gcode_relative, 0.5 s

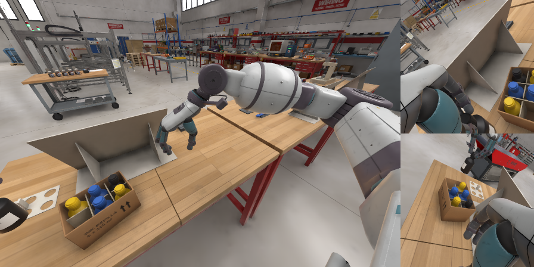R 571 -194 1035, 0 0 -100, 36 93 0, 54, tips 22 21 153, 30 95 154, 6 95 154. L 611 245 1088, 0 1 -100, -88 47 0, 20, tips 22 -36 153, 30 -75 154, 6 -78 155. Base. Head -34 34. Camera 226 -50 1346, 68 -46 -57, -56 -83 0

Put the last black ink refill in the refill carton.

T1 G91 G1 X0.0 Y0.0 Z0.0 A0.0 B0.0 C0.0 S54.0
T2 G91 G1 X-50.6 Y-62.1 Z0.8 A-0.1 B-0.5 C-5.1 S5.0
T2 M100 (thumb) -1.1 0.8 0.1
T2 M100 (middle) 0.3 1.2 -1.1
